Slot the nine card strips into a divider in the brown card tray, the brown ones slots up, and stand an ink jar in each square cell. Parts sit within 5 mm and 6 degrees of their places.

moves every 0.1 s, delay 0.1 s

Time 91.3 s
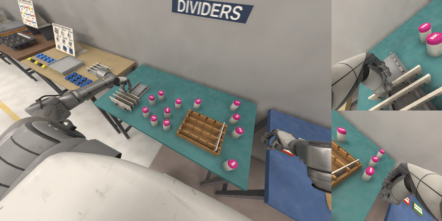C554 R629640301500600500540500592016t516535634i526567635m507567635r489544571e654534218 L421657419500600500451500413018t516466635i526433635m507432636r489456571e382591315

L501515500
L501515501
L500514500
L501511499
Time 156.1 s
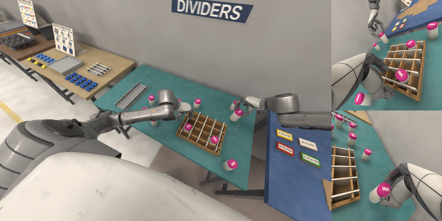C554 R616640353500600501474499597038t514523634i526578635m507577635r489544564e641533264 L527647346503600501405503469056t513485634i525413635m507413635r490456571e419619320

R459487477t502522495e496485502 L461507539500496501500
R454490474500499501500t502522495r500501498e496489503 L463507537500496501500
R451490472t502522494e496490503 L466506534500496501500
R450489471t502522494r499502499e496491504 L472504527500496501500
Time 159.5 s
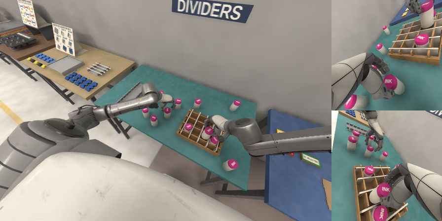C554 R564644323498600500473500596038t514523634i526577636m506577635r488547560e638543270 L504659371500600500408500460056t513485634i525413635m507413635r490457571e404611318

R499519499t501522494e497518504
R500524498t501522494e498521502
R501525498t501522495e498522501 L501499499
R500522499t501522495
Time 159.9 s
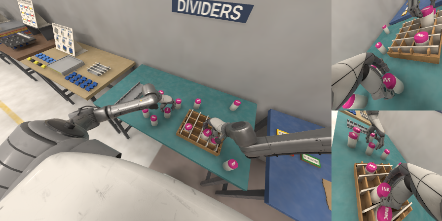C554 R564652323498600500473500596038t514523634i526577636m506577635r488547560e638549271 L503660371501600500408500460056t513485634i525413635m507413635r490457571e404611318

R500516499t501522495
R499509499t501522495
Rt501523494
Rt501523494
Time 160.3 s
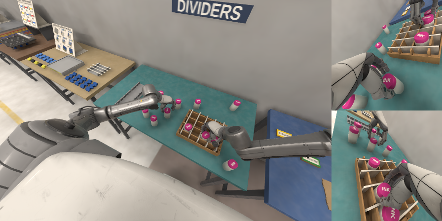C554 R564660323498600500473500596038t514523634i526577636m506577635r488547560e637557271 L504661371500600500408500460056t513485634i525413635m507413635r490457571e404612318

Rt501523495
Rt501523495
Rt500513498i499493499m500495499 Lt501497500i500503500m500503500
R500501498t500501500i500499500m500499500 Lt501494500i500507500m500507500
Rt500499500i500501500m500501500 L500500499t502491500i500510500m500510500
R501500499 L500501499t502489500i500511500m500511500
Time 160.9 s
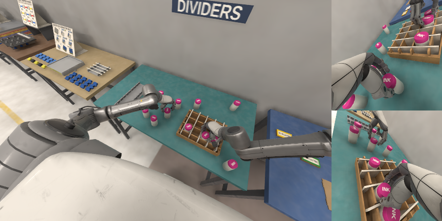C554 R564660323498600500473499596040t514521634i526578636m506577635r488547560e637557271 L504661371501600500408501460047t513481634i525418636m507418635r490457571e404612318

Ri500501500m500501500 Lt500500499i500504500m500507500
R500499499t500499500i500501500m500501500 L500501499t500494498i500501499m500502498
R500493499t499496500i500505500m500505500 L500496499t501484496i499503498m499504497r500500497
R500482499t499492500i499508500m500508500r500498505 L499486498t502476495i499506498m499507497
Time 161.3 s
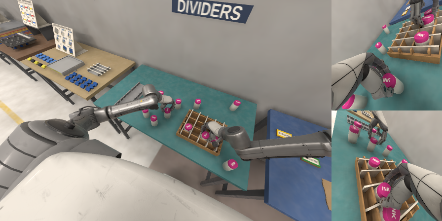C554 R564660323498600500473500596043t514520634i526580636m506579635r488547560e637557271 L504661371501600500408501460041t514480634i526423635m507422635r490457571e404612318

R502473500t499495500r500499505e502474501 L500474498t501479496i499508499r500500497
R504470503500501500500i500503500r500499506 L502466497t501481496i499510498m500511497r500500497
R513474510500502500500r501499505 L507463493t501481496i499511498m500512497r500500497
R526483522500504500500r501499505 L518464484t501481496r500500497
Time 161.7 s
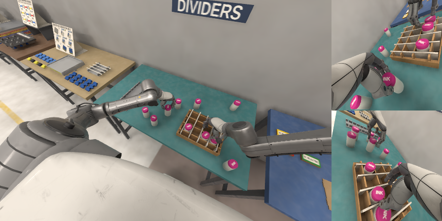C554 R565651324498600500473499596056t513514634i526587636m506587635r488546565e638548271 L504652371501600500408501460038t514476634i526422635m506421635r490457567e403609320

R537493531500506500500r501498504e502484497 L528467475t501481496r500500497
R542499535500507500500 L536471469t501480495r500499497
R544501536500507499500 L538473466500500501500t501480495m500510497
R544502537500508499500m501500500 L538475465t501480495r499499498
